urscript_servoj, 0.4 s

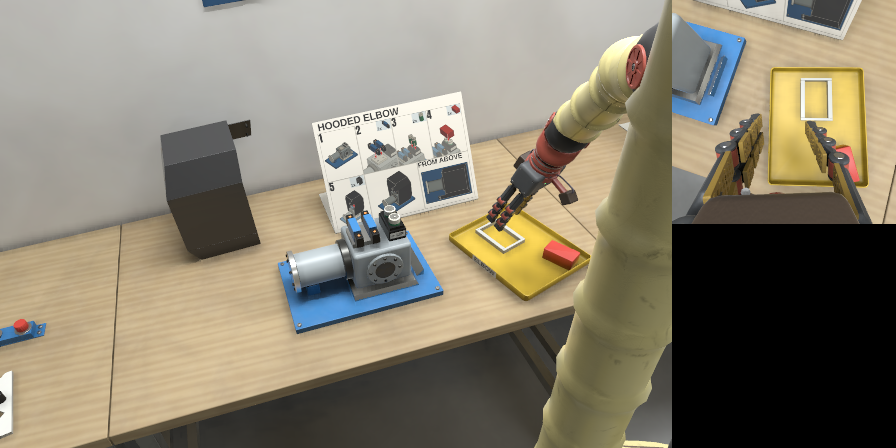R joints 0 30 36 70 29 31 -63, 767 75 170, 28 25 -93, 65 -76 -1, 56. Torso joints 379. Base. Camera -212 300 969, 76 13 -64, 10 -99 -9
servoj([-0.0076, 0.5256, 0.6197, 1.2206, 0.5094, 0.5326, -1.1035])
rq_move(147)
set_torso([0.379])
set_base([0.000, 0.000, 0.0000])

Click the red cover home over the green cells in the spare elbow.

servoj([0.1554, 0.6452, 0.6344, 1.0815, 0.5837, 0.6382, -1.4525])
